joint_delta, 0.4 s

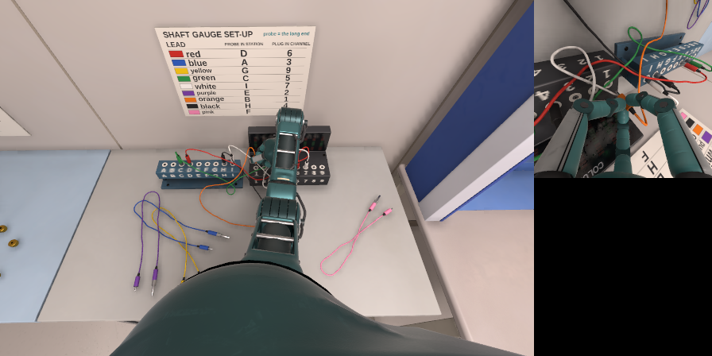R joints 19 40 65 2 -106 -67, 626 -87 978, 43 51 -74, 50 55 67, 4, tips 0 -4 146, 12 7 151, -11 7 151. Torso joints 763. Base. Camera 100 -14 1646, 55 -11 -83, -20 -98 0

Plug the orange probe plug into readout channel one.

R496501475489527493496t500500500i485492491m516491491 B500500500
